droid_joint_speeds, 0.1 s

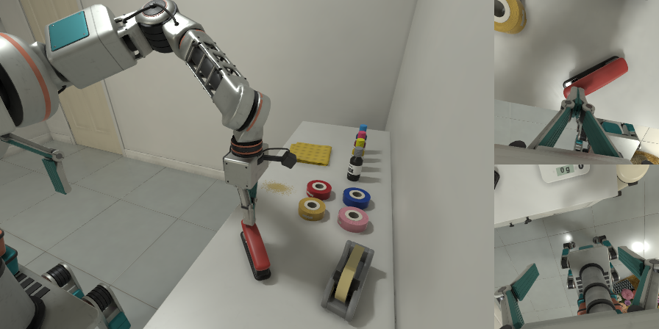R joints 120 6 -94 99 -96 103 -122, 417 38 261, 0 0 -100, 0 -100 0, 144. L joints -63 142 44 83 136 -75 52, 623 361 79, 0 0 -100, 0 -100 0, 0. Torso joints 263. Camera 827 -61 494, -38 78 -50, 91 42 -3

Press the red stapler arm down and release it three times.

[0.00, -0.01, 0.00, -0.01, 0.00, 0.00, 0.00, 0.00, -0.04, 0.01, 0.00, -0.02, -0.02, 0.03, -0.02, 1.00, 0.000]
